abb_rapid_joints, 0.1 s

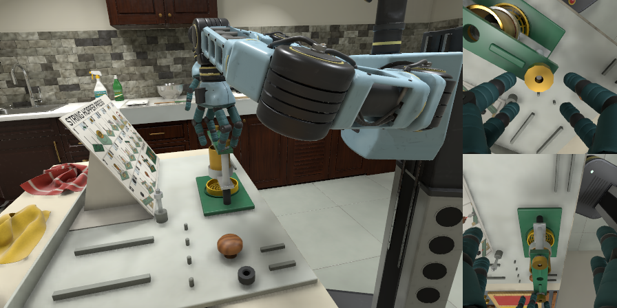R joints 114 22 -100 67 -55 93 23, 528 -70 241, -10 24 -97, -92 -38 0, 112, tips 18 -66 131, 19 66 131, -19 66 131, -19 -66 131. L joints 99 48 -79 107 -78 105 -155, 441 181 199, 0 0 -100, -81 58 0, 47, tips 19 32 131, 19 -32 131, -19 -31 131, -19 31 131. Torso joints 659. Base. Camera 295 754 377, 19 -92 -34, -98 -18 -4
T_ROB_R: MoveAbsJ [114.2,22.2,-99.7,66.9,-55.5,92.5,23.1], vmax, fine, tool0;
T_ROB_R: g_MoveTo 111.7;
T_ROB_R: Set_thumb [18.1,-66.3,131.1];
T_ROB_R: Set_index [18.6,65.9,131.0];
T_ROB_R: Set_middle [-18.6,66.0,130.9];
T_ROB_R: Set_ring [-18.6,-66.0,130.8];
T_ROB_L: MoveAbsJ [99.5,48.2,-79.1,106.7,-78.5,105.1,-155.0], vmax, fine, tool0;
T_ROB_L: g_MoveTo 47.3;
T_ROB_L: Set_thumb [18.7,31.8,131.5];
T_ROB_L: Set_index [18.6,-31.7,131.3];
T_ROB_L: Set_middle [-18.6,-30.8,131.1];
T_ROB_L: Set_ring [-18.6,30.7,131.4];
Set_torso [658.6];
Set_base [0.0,0.0,0.0];

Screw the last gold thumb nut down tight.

T_ROB_R: Set_thumb [18.1,-66.2,131.1];
T_ROB_R: Set_index [18.6,65.8,131.0];
T_ROB_R: Set_middle [-18.6,65.6,131.0];
T_ROB_R: Set_ring [-18.6,-65.6,130.9];
T_ROB_L: MoveAbsJ [101.0,49.7,-80.1,108.5,-77.1,104.7,-132.5], vmax, fine, tool0;
T_ROB_L: g_MoveTo 47.0;
T_ROB_L: Set_thumb [18.7,31.6,131.5];
T_ROB_L: Set_index [18.6,-31.6,131.3];
T_ROB_L: Set_middle [-18.6,-30.9,131.1];
T_ROB_L: Set_ring [-18.6,30.8,131.3];
